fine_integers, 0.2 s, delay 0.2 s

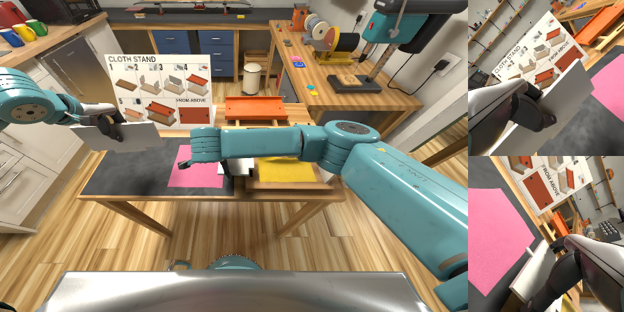R 453 13 85, 0 -28 -96, 100 -2 0, 96, tips 15 -19 119, 22 112 120, 4 112 122. L 479 348 174, 0 0 -100, -100 0 0, 4, tips 16 -35 124, 24 -55 125, 6 -52 125. Base. Head 0 53. Camera 141 0 518, 60 0 -80, 0 -100 0
45311,1337,8522,20901,20512,-2954,9600,1533,-1862,11940,2175,11249,11986,448,11182,12219,47919,34780,17382,22174,-22202,-38,359,1584,-3482,12427,2358,-5471,12518,595,-5211,12488,0,0,0,16,9261

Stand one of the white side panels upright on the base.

45112,415,11582,22564,21981,-74,9600,1525,-398,12377,2166,10081,12365,419,10506,12353,47910,34770,17431,22180,-22204,-45,0,1624,-4489,12123,2317,-5075,12366,548,-4563,12143,14,-15,0,24,9255
